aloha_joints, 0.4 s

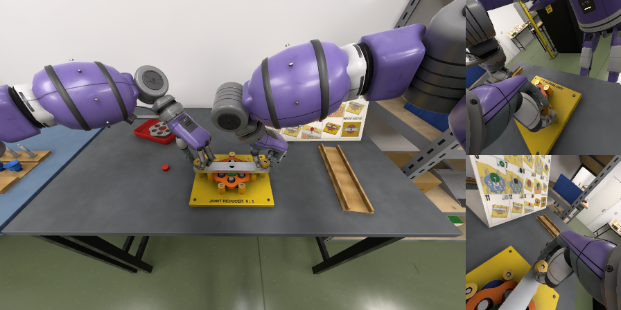R joints 137 16 -115 102 88 -102 157, 488 -95 82, 0 0 -100, 24 -97 1, 22, tips 14 28 124, 24 64 125, 6 64 125, -10 43 56. L joints 121 41 -96 87 127 -74 -77, 487 104 83, 0 0 -100, 45 89 0, 21, tips 15 -30 124, 24 -64 125, 6 -66 125, -11 -43 55. Torso joints 387. Base. Head 0 45. Camera 180 1 419, 71 0 -71, 0 -100 0
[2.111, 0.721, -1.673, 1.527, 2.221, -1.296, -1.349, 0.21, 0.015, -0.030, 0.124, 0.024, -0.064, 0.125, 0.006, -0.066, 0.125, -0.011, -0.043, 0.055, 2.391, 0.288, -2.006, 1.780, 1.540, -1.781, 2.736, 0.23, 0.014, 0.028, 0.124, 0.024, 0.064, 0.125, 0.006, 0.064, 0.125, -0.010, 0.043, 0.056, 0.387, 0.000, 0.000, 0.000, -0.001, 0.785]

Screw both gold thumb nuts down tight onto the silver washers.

[2.094, 0.593, -1.646, 1.363, 2.238, -1.536, -1.642, 0.05, 0.015, -0.059, 0.111, 0.022, -0.050, 0.120, 0.006, -0.049, 0.117, -0.011, -0.043, 0.055, 2.390, 0.224, -2.035, 1.612, 1.736, -1.819, 2.939, 0.07, 0.018, 0.052, 0.116, 0.022, 0.052, 0.122, 0.006, 0.054, 0.121, -0.010, 0.043, 0.056, 0.386, 0.000, 0.000, 0.000, 0.001, 0.784]
